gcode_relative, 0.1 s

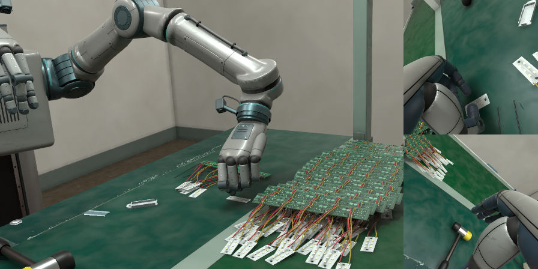R 552 0 230, 0 0 -100, 93 36 0, 93, tips 15 -10 122, 21 103 119, 4 105 123, -13 105 119, -28 101 98. L 630 349 10, 3 2 -100, -51 86 0, 2, tips 17 -33 105, 18 -63 105, 7 -36 87, -8 -31 78, -18 -32 70. Camera 1302 -70 331, -86 45 -25, 48 87 -8

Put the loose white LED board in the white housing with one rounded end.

T2 G91 G1 X0.3 Y1.5 Z-3.9 A-1.3 B2.4 C-2.1 S6.1
T2 M100 (thumb) 0.9 -0.1 -1.3
